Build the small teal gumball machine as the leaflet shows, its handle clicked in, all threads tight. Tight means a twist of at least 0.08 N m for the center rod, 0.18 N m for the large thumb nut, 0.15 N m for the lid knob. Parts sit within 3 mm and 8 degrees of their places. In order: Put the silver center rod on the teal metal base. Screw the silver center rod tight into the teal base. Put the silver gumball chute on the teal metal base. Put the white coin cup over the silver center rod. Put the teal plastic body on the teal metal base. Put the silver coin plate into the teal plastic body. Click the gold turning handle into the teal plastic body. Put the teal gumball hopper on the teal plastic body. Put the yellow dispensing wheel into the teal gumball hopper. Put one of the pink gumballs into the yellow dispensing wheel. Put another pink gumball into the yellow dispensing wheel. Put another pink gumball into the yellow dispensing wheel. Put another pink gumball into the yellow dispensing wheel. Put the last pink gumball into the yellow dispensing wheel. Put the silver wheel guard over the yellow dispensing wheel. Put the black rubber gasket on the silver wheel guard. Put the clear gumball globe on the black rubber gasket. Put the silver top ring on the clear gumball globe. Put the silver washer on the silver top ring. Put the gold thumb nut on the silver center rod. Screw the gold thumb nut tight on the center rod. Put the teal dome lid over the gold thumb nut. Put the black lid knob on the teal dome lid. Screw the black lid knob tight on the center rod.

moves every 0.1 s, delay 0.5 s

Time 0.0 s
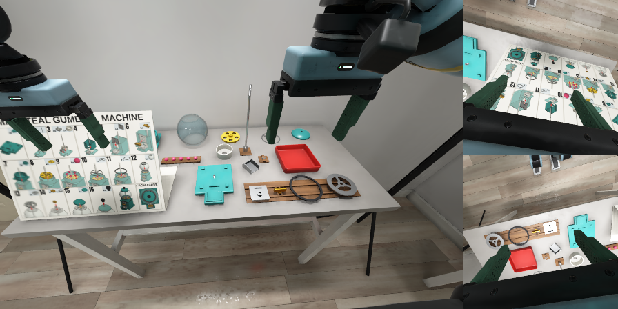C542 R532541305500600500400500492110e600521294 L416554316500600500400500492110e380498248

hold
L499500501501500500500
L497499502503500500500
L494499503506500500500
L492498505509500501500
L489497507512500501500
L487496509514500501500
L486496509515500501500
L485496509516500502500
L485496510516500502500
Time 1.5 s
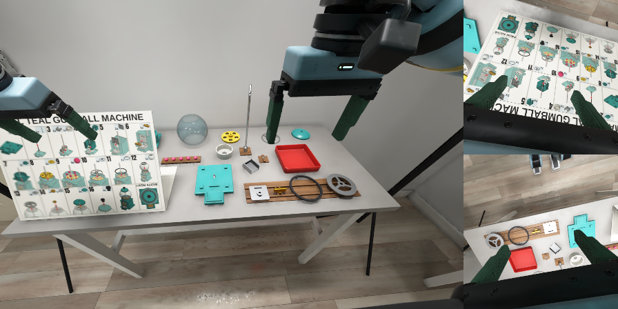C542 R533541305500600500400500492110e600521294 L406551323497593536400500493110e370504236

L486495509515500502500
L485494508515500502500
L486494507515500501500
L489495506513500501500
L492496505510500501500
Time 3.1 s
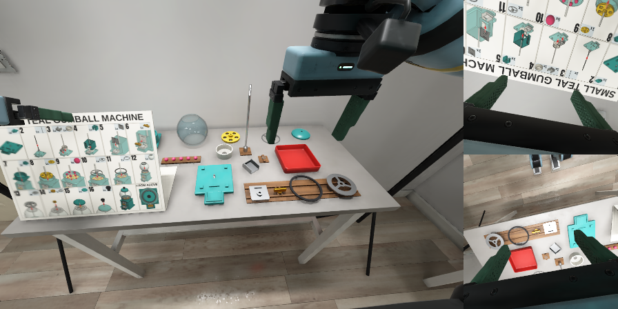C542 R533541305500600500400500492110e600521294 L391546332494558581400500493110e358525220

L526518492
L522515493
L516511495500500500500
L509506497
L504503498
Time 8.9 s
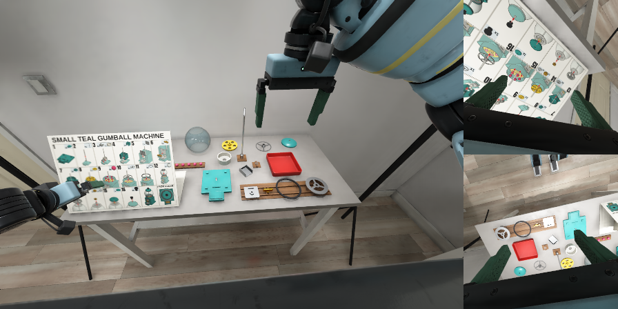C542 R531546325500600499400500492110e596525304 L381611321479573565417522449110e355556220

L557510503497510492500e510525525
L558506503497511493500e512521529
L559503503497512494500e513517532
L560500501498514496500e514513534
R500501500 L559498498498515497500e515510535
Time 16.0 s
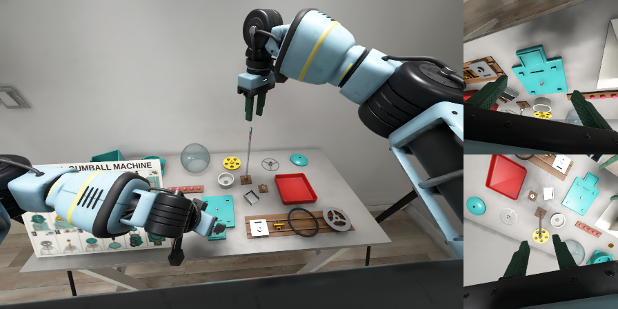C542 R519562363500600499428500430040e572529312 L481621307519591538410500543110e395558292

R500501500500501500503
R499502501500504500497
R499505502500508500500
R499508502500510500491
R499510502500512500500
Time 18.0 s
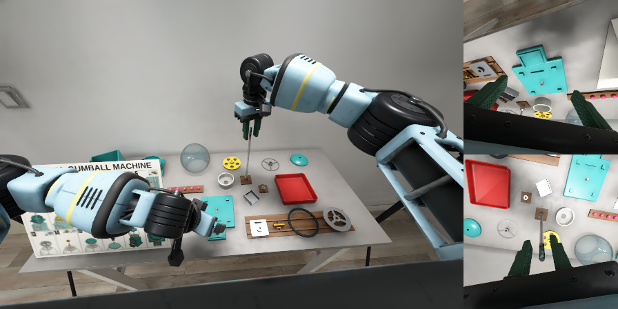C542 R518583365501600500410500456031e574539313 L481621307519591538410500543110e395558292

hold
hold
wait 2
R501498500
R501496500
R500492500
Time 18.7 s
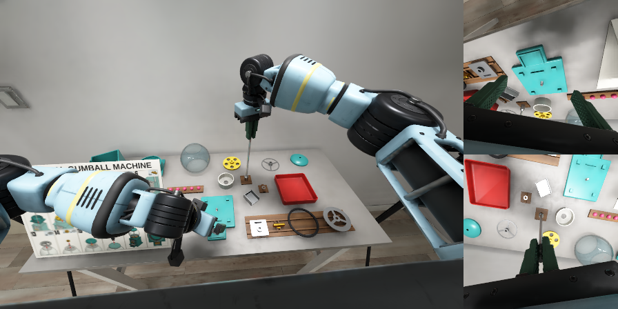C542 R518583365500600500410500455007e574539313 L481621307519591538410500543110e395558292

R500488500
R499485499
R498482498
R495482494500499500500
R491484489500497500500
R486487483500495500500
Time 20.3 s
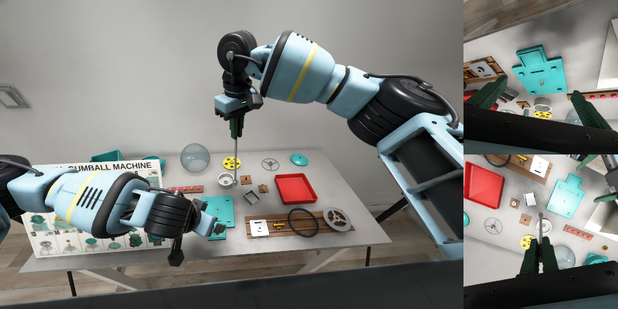C542 R502570344501600501426501433007e570533313 L481621307519591538410500543110e395558292

R485506482500494500500
R490507488500497500500
R494508493
R497506496499499501500
R498504497
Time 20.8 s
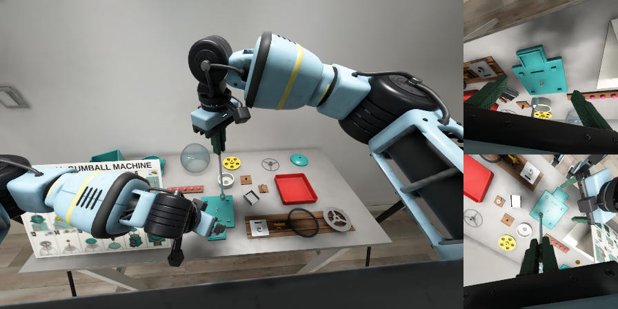C542 R491571329501600500442501419007e564531313 L481621307519591538410500543110e395558292

R499502499500500500500
R500500500
hold
hold
R500500500
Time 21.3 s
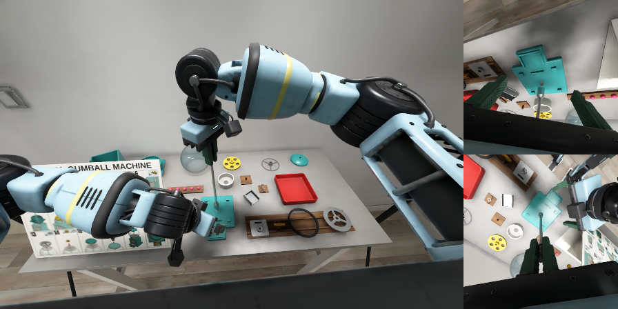C542 R487575325500600500445500417007e562533313 L481621307519591538410500543110e395558292

hold
R500501499
R500502499
R500503500
R500504500
R500504500
R500503500
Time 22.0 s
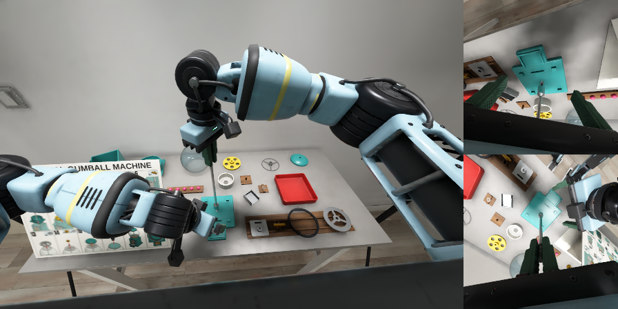C542 R487575325500600500445500417007e562533313 L481621307519591538410500543110e395558292

R500502500
R500502500
R500502500
hold
hold
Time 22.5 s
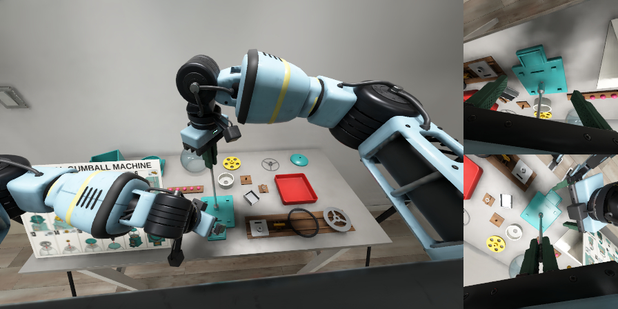C542 R487577325500600500445500417007e562534313 L481621307519591538410500543110e395558292

hold
R500500499
hold
R500501500
R500502500
R499502500
R499501500
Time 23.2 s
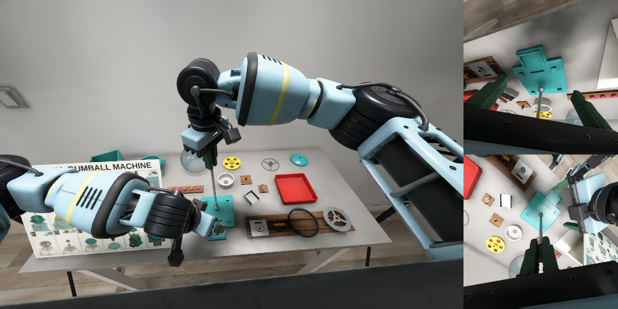C542 R487578325500600500445500417007e562535313 L481621307519591538410500543110e395558292

Re500497499
R500502500
hold
hold
hold
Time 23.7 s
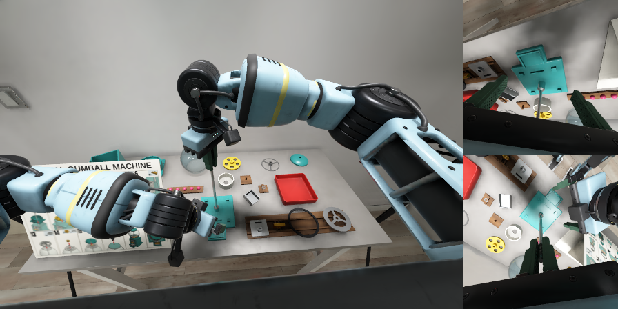C542 R487579325500600500445500417007e562535313 L481621307519591538410500543110e395558292

hold
L501501500499498500500
L501503499498496500496
L503505499497494501500
L504506498496492501494
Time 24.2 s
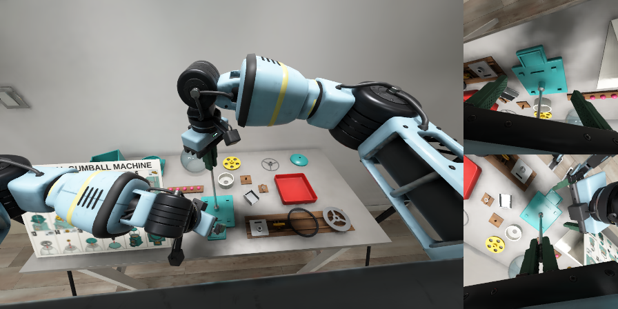C542 R487579325500600500445500417007e562535314 L481621307519591538410500543110e395558292

L505509497494489501500
L506511496493487501496
L506511497493486502500
L506511497493487502495
L507511496493487501500
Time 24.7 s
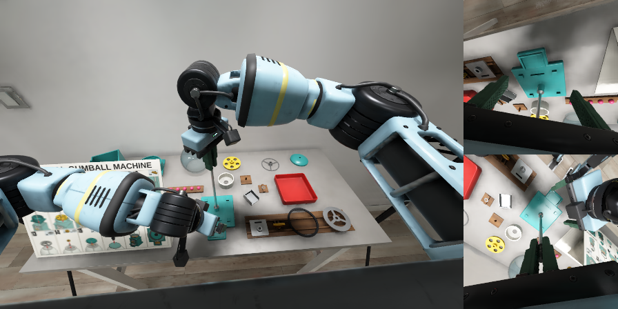C542 R487579325500600500445500417007e562535314 L482623307514592535406501535101e399560294

L507511496494487501497
L505513497494488502500e514508503
L504515497495491501497
L503517499497494500500
L502519500498496500500
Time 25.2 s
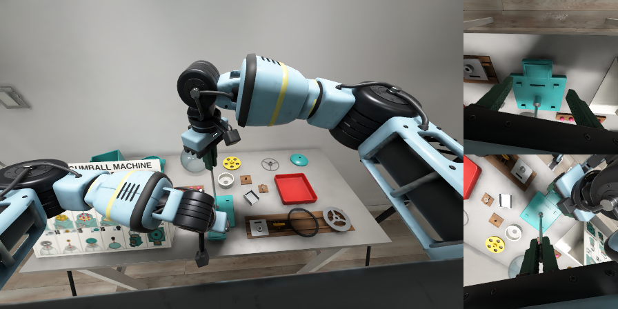C542 R487579325500600500445500417007e562534314 L486629305504597525401502511092e407566297

L501517501
L500515502
L500511501500500500500
L500507501
L500503501
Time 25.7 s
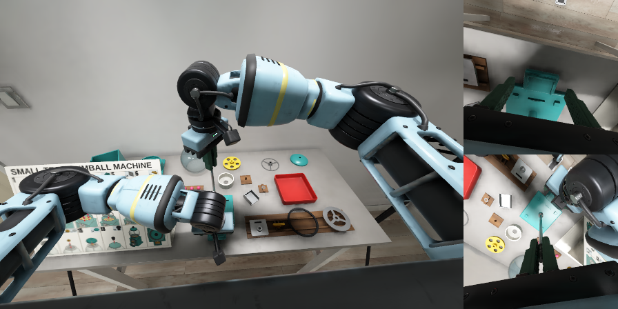C542 R487579325500600500445500417007e562535314 L488638304499598517400500495086e412572297

hold
hold
L500500500500500500464
hold
hold
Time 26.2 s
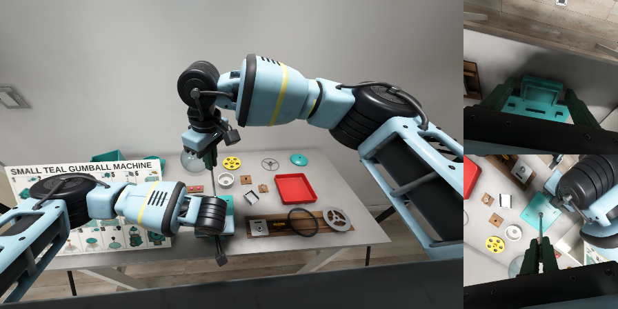C542 R487579325500600500445500417007e562535314 L488643304499599517400500494086e413575296

hold
L500500500
hold
hold
hold
R500502500500510500500
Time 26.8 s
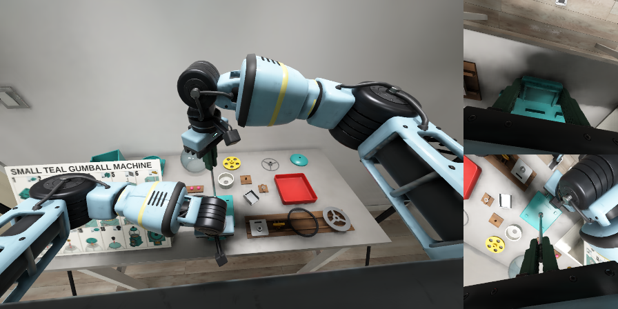C542 R487579325500600500445500417007e562535314 L488644304499599517400500494064e413575296

R500502500500521500500
R500502500500531500500
R500502500500540500500
R500502500500545500500
R500502500500545500500
R500502500500545500500
R500502500500545500500
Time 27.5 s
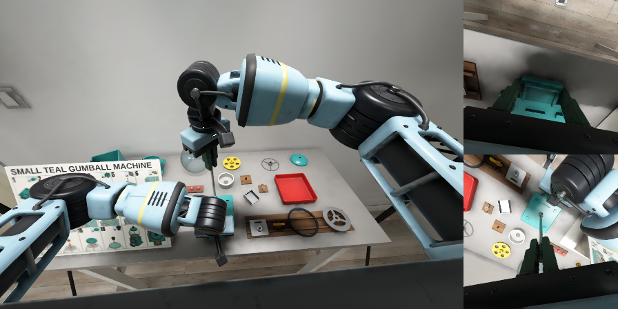C542 R487579325500600500424500435007e562534314 L488644304499599517400500494064e413575296

R500502500500545500500e500493499
R501502500500545500500
R501502500500546500500
R501502500500545499500
R501502500500545499500
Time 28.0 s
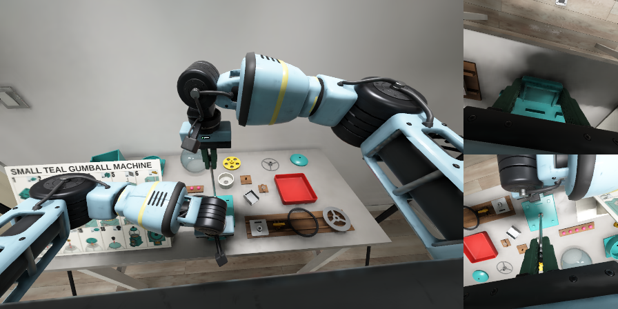C542 R487579325500600500401500513007e562532313 L488644304499599517400500494064e413575296

R501502500500545500500
R501502500500545500500
R501502500500545499500
R501502500500545499500e499492498
R501502499500545500500
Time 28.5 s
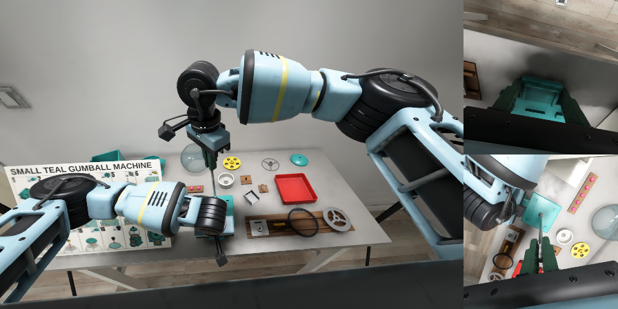C542 R486579325500600500444500583007e563529312 L488643304499599517400500494064e413575296

R501502499500545500500
R501502499500545499500
R501502499500545499500
R501502499499545499500
R501502499499545500500e498490497
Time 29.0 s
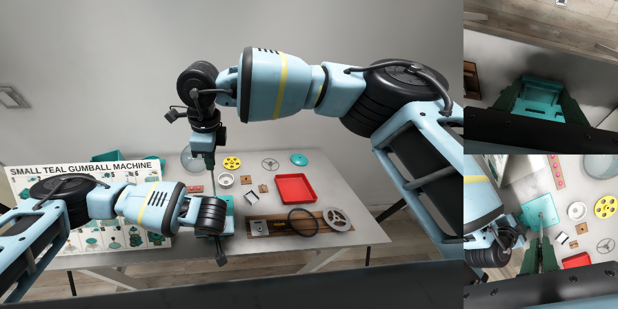C542 R486579325500600500533500594007e563525312 L488643304499599517400500494064e413575296

R500502498500545500500
R500502498500544499500
R500502498499545500500
R500502498499545500500
R500502498500545500500
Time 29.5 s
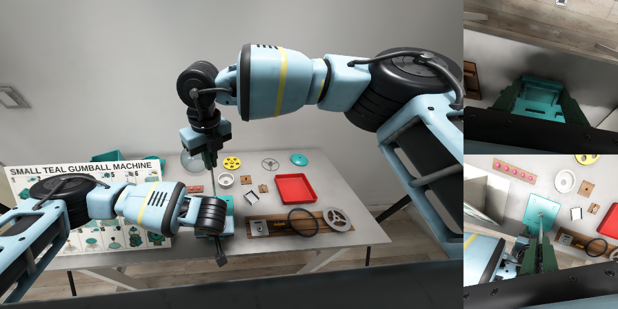C542 R487579326500600500593500538007e562521310 L488643304499599517400500494064e413575296

R500502498500544500500
R500502498500544500500
R500502499499545500500
R499502499499544500500
R499502498500535500500
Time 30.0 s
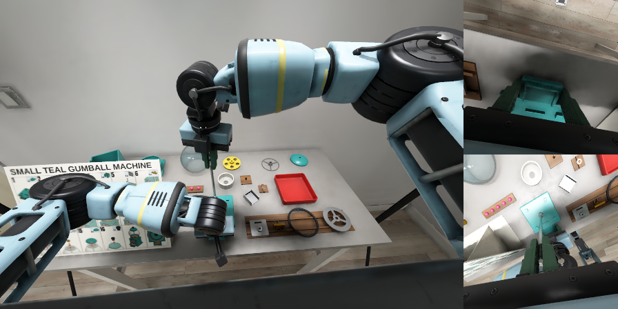C542 R487579326500600500589500455007e562516308 L488643304499599517400500494064e413575296

R500502498500525500500
R499502499500514500500
hold
hold
R499502499500500500517
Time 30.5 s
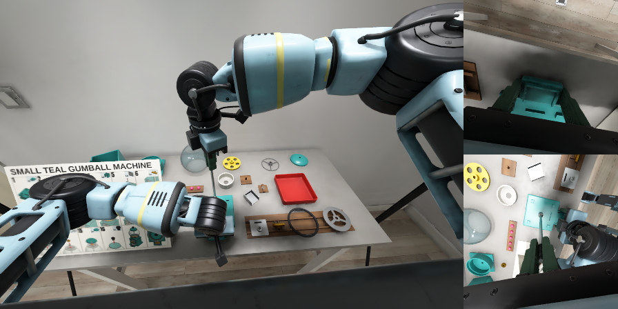C542 R487580325500600500540500408007e560512307 L488643304499599517400500494064e413575296

hold
hold
hold
R501500500500496500500
R501500500500478500500
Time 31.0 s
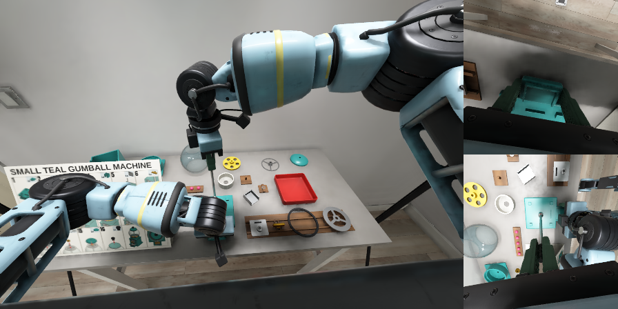C542 R487580325500600500528500404015e560511306 L488643304499599517400500494064e413575296

R500501500500459500500e501507503
R499501500500451500500
R500500500500450500500
R500501500500449499500
R500500501500449500500
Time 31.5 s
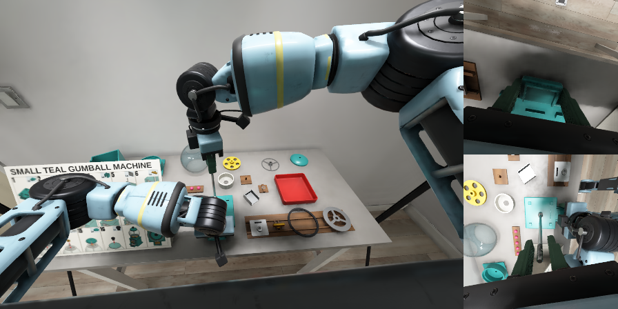C542 R487580325500600500541500409024e561512307 L488643304499599517400500494064e413575296

R500500500500449500500
R500500500500450500500
R500500500500449500500
R500500500500449500500
R500500500500450500500
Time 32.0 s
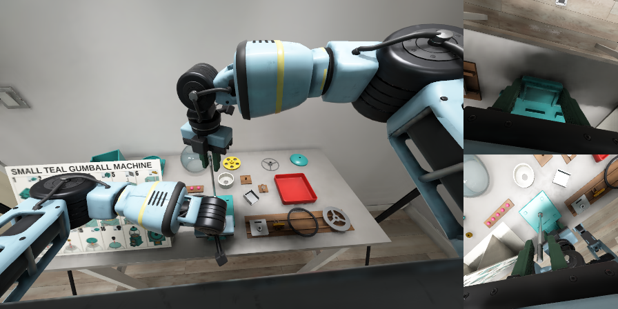C542 R487580326500600500600500490024e562518309 L488644304499599517400500494064e413575296

R500501500500450500500
R500501500500449500500
R500500499500449500500e500505502
R499500500500449500500
R499500500499449500500
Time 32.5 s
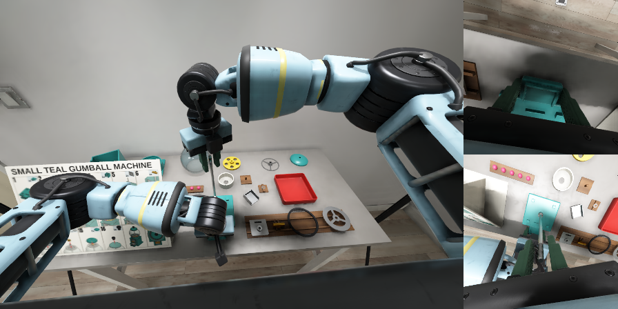C542 R487580326500600500572500570024e562524311 L488644304499599517400500494064e413575296

R500500500499449500500
R500500500500449500500
R500500500500449500500
R500501500500449500500
R500500500500450500500
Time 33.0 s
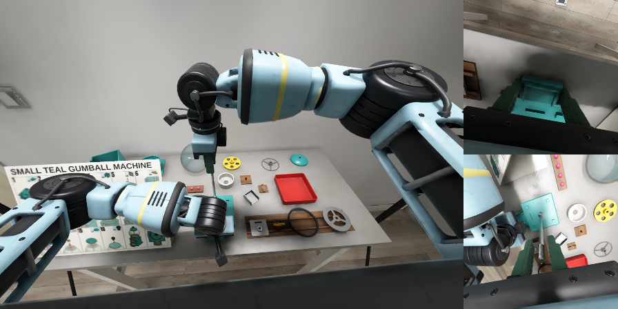C542 R486580325500600500483500599024e563528312 L488643304499599517400500494064e413575296

R500500500500449500500e500502501
R500500500500449500500
R500500500500449500500
R500500500500449500500
R500500500500450500500
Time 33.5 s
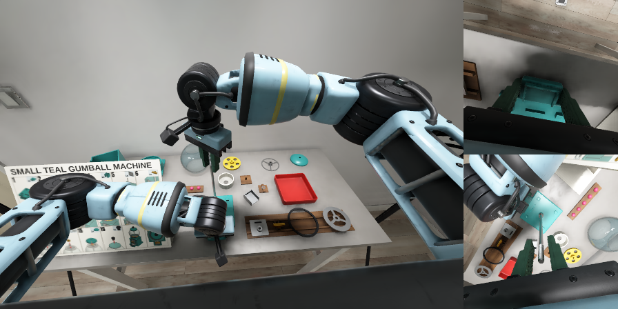C542 R487580325500600500410500543024e563532313 L488643304499599517400500494064e413575296

R500500500500449500500
R500501500500452500500
R500501500500471500500
R500500500500490500500
hold
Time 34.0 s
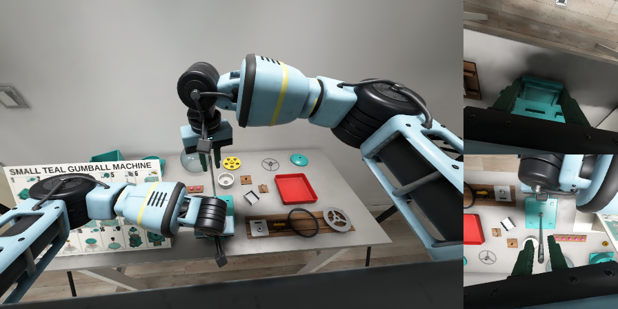C542 R487580325500600500419500442024e562534313 L488643304499599517400500494064e413575296

hold
R500500500500500500476
hold
hold
hold
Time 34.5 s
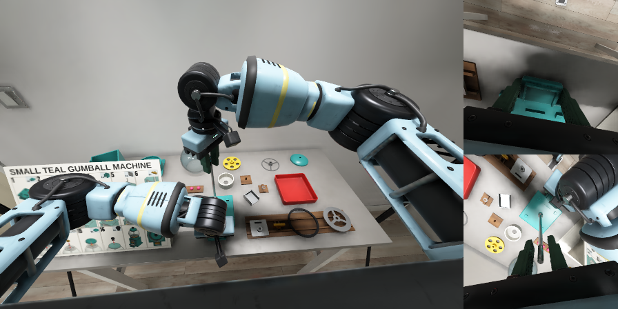C542 R487580325500600500445500417024e562536314 L488643304499599517400500494064e413575296

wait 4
R500500500500510500500
R500500500500521500500
R500500500500531500500
R500500500500540500500e500493498
R500500500500544500500
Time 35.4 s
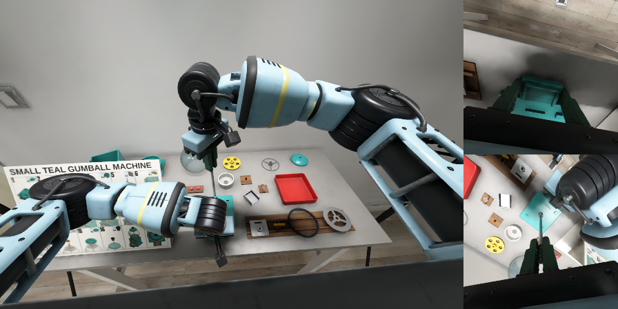C542 R487580325500600500445500417007e562536314 L488643304499599517400500494064e413575296

R500500500500544500500
R500500500500545500500
R500500500500545500500
R500501500500544500500
R500501500500545500500
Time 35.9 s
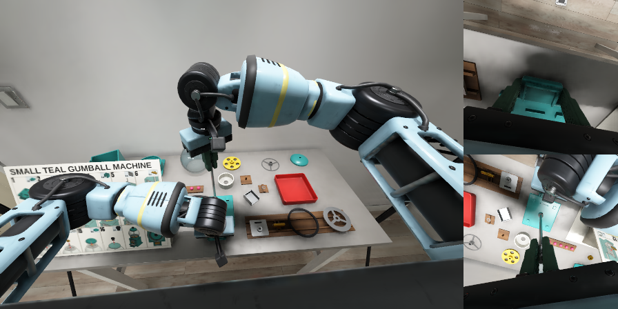C542 R487580325500600500410500456007e563534313 L488644304499599517400500494064e413575296

R501501500500545500500
R501501500500544500500e500492499
R501501500500544500500
R501501500500545500500
R501501500500545500500
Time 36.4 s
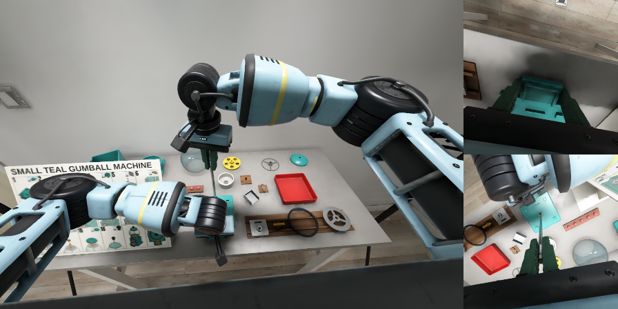C542 R487580325500600500408500538007e563532313 L488644304499599517400500494064e413575296

R501501500500544499500
R501501500500544499500
R501501499500544500500
R501501499500545500500
R501501499500544500500e500490497
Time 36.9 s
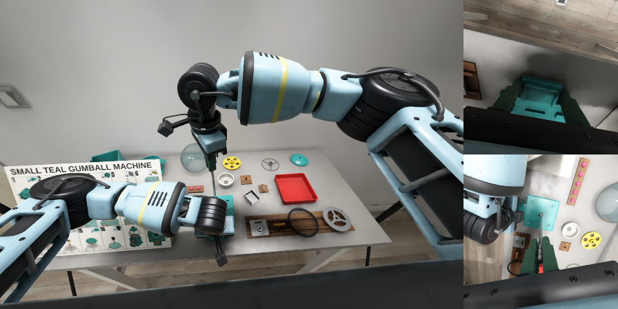C542 R486580325500600500468500595007e563528312 L488643304499599517400500494064e413575296

R501501499500544500500
R501501499500545499500
R501501499500545499500
R501501499500544500500
R500501498500544500500
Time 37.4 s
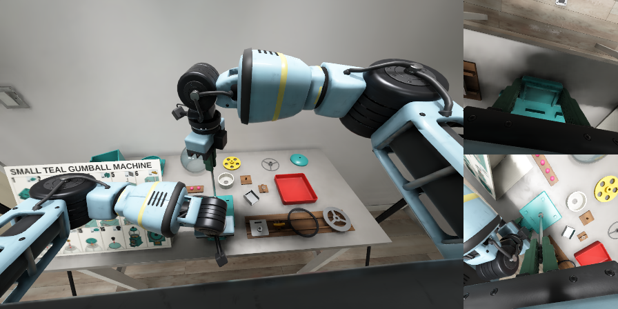C542 R487580325500600500549500587007e563525311 L488643304499599517400500494064e413575296

R500501498500544500500
R500501499499544500500
R500501499499544500500e497489496
R500501498500545500500
R500501499500545500500
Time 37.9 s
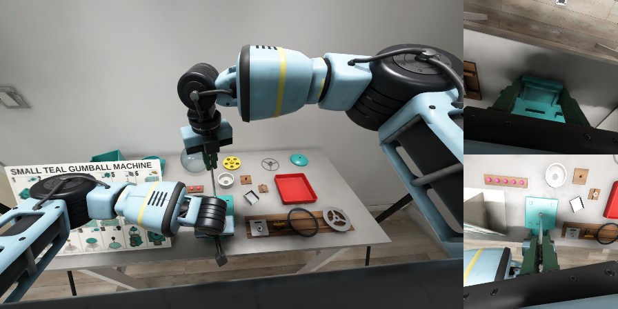C542 R487580326500600500598500521007e562521310 L488644304499599517400500494064e413575296

R500501499500544500500
R499501499500542500500
R499501499500535500500
R500501499500525500500
R500501499500514500500
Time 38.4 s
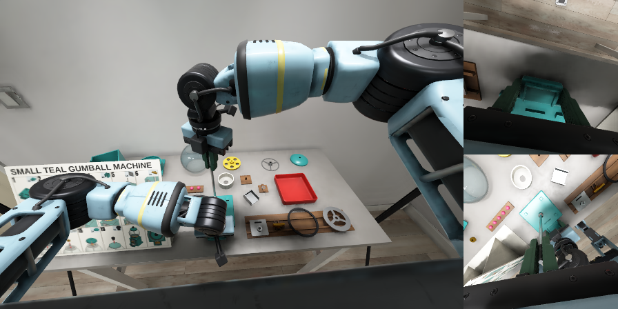C542 R487580326500600500580500440007e561515308 L488644304499599517400500494064e413575296

hold
hold
R499501499500499500515
hold
hold
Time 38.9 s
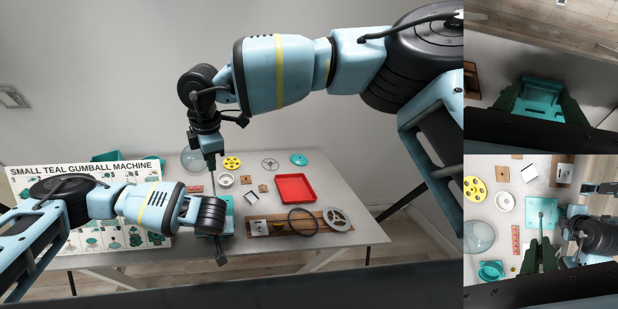C542 R487580325500600500528500404007e560512306 L488644304499599517400500494064e413575296

hold
R500500501500496500500
R500500500500479500500
R501500500500460500500
R500500500500452500500
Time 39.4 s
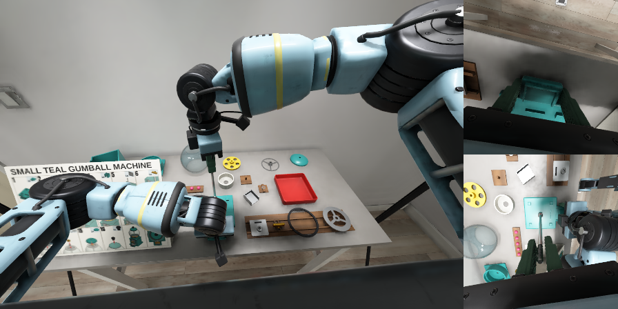C542 R487581325500600500528500404022e560512306 L488643304499599517400500494064e413575296

R500500500500450500500
R500500500500451500500
R500501500500451500500
R500501500500450500500
R500500500500450500500
